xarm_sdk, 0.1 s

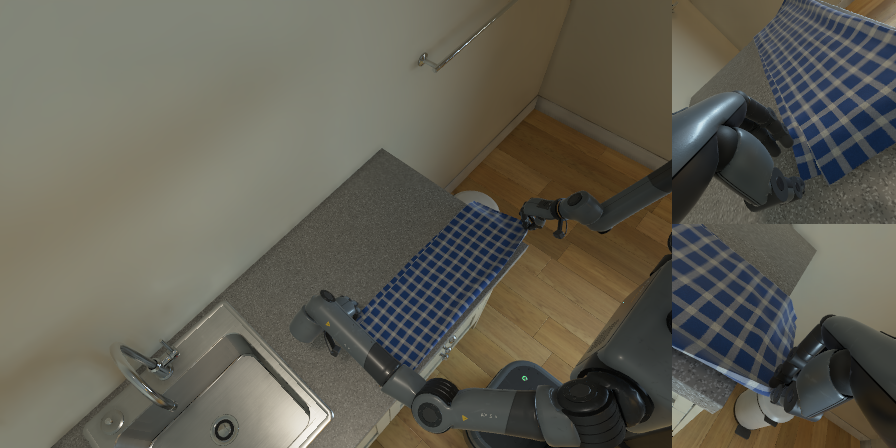R 435 -289 945, -1 1 -100, 100 0 -1, 0, tips 16 38 123, 24 49 124, 6 51 124, -13 47 121. L 631 334 981, 1 0 -100, -3 100 0, 34, tips 17 -22 123, 26 -72 124, 6 -72 125, -15 -73 121. Camera 250 567 2276, 42 -30 -86, -71 -70 -11
right.set_servo_cartesian([435.2, -288.9, 944.9, -179.7, -0.3, 89.9])
right.set_gripper_position(0)
right.move_thumb(15.9, 37.7, 123.2)
right.move_index(23.6, 49.0, 124.4)
right.move_middle(5.6, 50.5, 124.1)
right.move_ring(-12.6, 47.4, 120.5)
left.set_servo_cartesian([630.6, 334.5, 980.6, -180.0, 0.7, -178.1])
left.set_gripper_position(300)
left.move_thumb(17.1, -21.5, 123.3)
left.move_index(25.8, -71.6, 124.3)
left.move_middle(5.6, -72.2, 124.7)
left.move_ring(-14.9, -72.6, 121.4)

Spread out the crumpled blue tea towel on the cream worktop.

right.set_servo_cartesian([435.3, -289.4, 944.6, -179.7, -0.4, 89.8])
right.move_thumb(21.6, 70.2, 107.1)
right.move_index(21.7, 29.5, 114.6)
right.move_middle(5.6, 42.3, 119.3)
right.move_ring(-12.1, 47.3, 120.5)
left.set_servo_cartesian([631.5, 306.9, 965.5, -179.9, 0.2, -180.1])
left.set_gripper_position(302)
left.move_thumb(17.1, -21.0, 123.3)
left.move_index(25.6, -71.7, 124.3)
left.move_middle(5.6, -72.4, 124.1)
left.move_ring(-14.7, -72.7, 121.4)
